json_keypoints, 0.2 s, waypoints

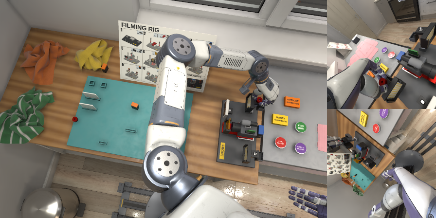R 365 -129 278, -47 88 4, 19 15 -97, 96, tips 15 -12 123, 21 106 124, 4 106 125, -13 107 122, -28 104 102. L 578 182 163, 0 0 -100, -24 97 0, 16, tips 16 -30 124, 24 -58 125, 7 -62 126, -10 -43 56, -22 -41 51. Base. Camera 38 188 1139, 21 23 -95, 74 -68 0
{"right": {"points": [421.1, -235.2, 273.0, 353.7, -137.9, 334.2, 375.8, -121.0, 221.6], "thumb": [15.0, -12.0, 123.1], "index": [21.1, 105.7, 124.2], "middle": [4.0, 106.2, 125.3], "ring": [-12.5, 106.7, 121.6], "little": [-28.1, 104.4, 102.2]}, "left": {"points": [577.2, 181.8, 283.3, 573.3, 199.3, 163.3, 581.8, 164.7, 163.3], "thumb": [15.7, -29.7, 124.5], "index": [24.0, -58.3, 125.1], "middle": [6.9, -62.4, 125.8], "ring": [-10.0, -43.1, 55.5], "little": [-21.7, -41.3, 50.8]}, "base": [0.0, 0.0, 0.000]}

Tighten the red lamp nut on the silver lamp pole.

{"right": {"points": [421.6, -235.5, 272.2, 353.9, -138.8, 334.1, 375.9, -121.0, 221.6]}, "left": {"points": [577.2, 181.9, 284.3, 577.9, 192.8, 164.3, 577.3, 171.1, 164.3], "thumb": [15.4, -49.9, 118.2], "index": [22.6, -50.3, 122.3], "middle": [6.1, -50.2, 120.8], "ring": [-10.1, -43.4, 55.3], "little": [-21.3, -41.3, 50.7]}, "base": [-0.5, 0.6, 0.000]}
